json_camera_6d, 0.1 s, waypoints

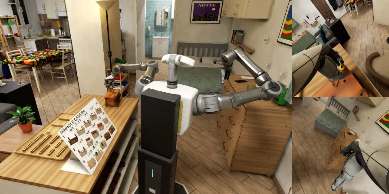R 608 -133 1428, 0 91 42, 49 -37 79, 104, tips 9 -10 133, 25 112 135, 7 113 135, -11 113 131. L -358 -99 1827, 0 90 44, 96 12 -25, 28, tips 15 -29 134, 26 -72 136, 7 -73 136, -11 -44 71. Base. Camera 808, 0 -91 -42
{"right": {"position": [0.608, -0.133, 1.428], "rotation": [-0.872, -0.210, 0.442, 0.489, -0.366, 0.792], "gripper": 0.104, "thumb": [0.009, -0.010, 0.133], "index": [0.025, 0.112, 0.135], "middle": [0.007, 0.113, 0.135], "ring": [-0.011, 0.113, 0.131]}, "left": {"position": [-0.358, -0.099, 1.827], "rotation": [0.279, -0.423, 0.862, 0.960, 0.121, -0.252], "gripper": 0.028, "thumb": [0.015, -0.029, 0.134], "index": [0.026, -0.072, 0.136], "middle": [0.007, -0.073, 0.136], "ring": [-0.011, -0.044, 0.071]}, "base": [0.000, 0.000, 0.000]}

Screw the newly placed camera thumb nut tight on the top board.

{"right": {"position": [0.608, -0.134, 1.428], "rotation": [-0.872, -0.210, 0.442, 0.489, -0.366, 0.791], "gripper": 0.104, "thumb": [0.009, -0.010, 0.133], "index": [0.025, 0.112, 0.135], "middle": [0.007, 0.113, 0.135], "ring": [-0.011, 0.113, 0.131]}, "left": {"position": [-0.357, -0.098, 1.828], "rotation": [0.054, -0.431, 0.901, 0.999, 0.028, -0.046], "gripper": 0.028, "thumb": [0.015, -0.029, 0.134], "index": [0.026, -0.073, 0.136], "middle": [0.007, -0.073, 0.136], "ring": [-0.011, -0.044, 0.071]}, "base": [0.000, 0.000, 0.000]}
